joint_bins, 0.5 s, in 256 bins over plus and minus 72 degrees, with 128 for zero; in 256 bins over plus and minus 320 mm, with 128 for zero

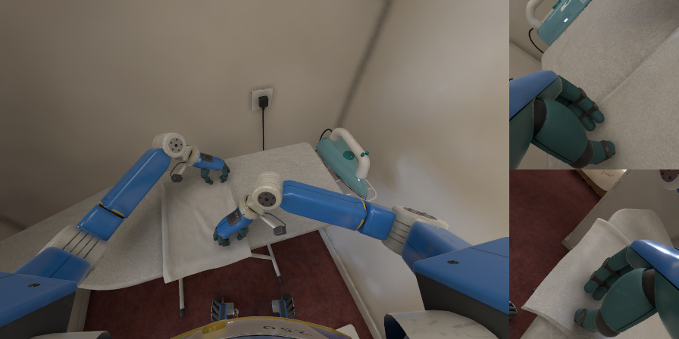R joints 36 32 -60 113 67 -66 -34, 349 49 895, 0 0 -100, -26 97 0, 23, tips 15 29 124, 21 66 125, 5 66 125. L joints 31 31 -27 85 68 -73 -47, 569 115 895, 0 0 -100, -26 97 0, 25, tips 15 -26 124, 21 -66 125, 4 -66 125. Torso joints 707. Base. Head -3 51. Camera 129 -3 1492, 63 -3 -78, -5 -100 0

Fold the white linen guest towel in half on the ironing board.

130 129 129 131 129 126 131 73 128 127 128 128 128 128 128 128 128 129 129 129 131 129 126 130 67 128 128 128 128 128 128 128 128 128 128 128 128 128 128 128
